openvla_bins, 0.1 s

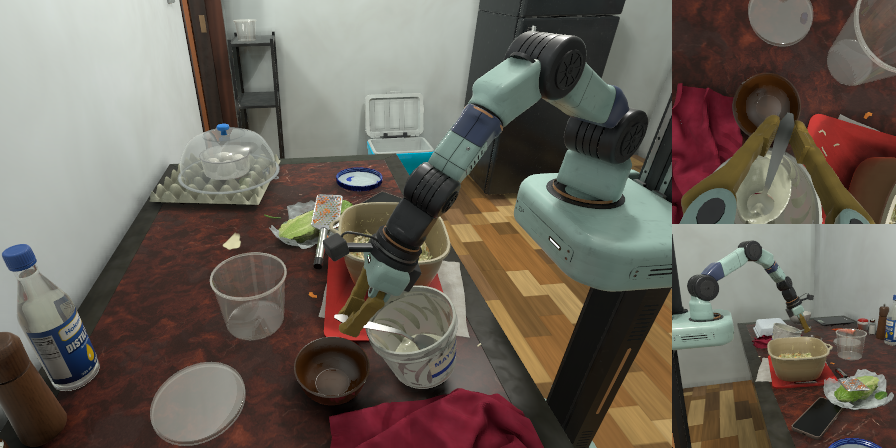R 22 139 600, -42 80 42, -3 -47 88, 13. Camera 1281, -1 -86 -51

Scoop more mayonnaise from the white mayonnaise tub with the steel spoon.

126 128 128 128 131 123 0
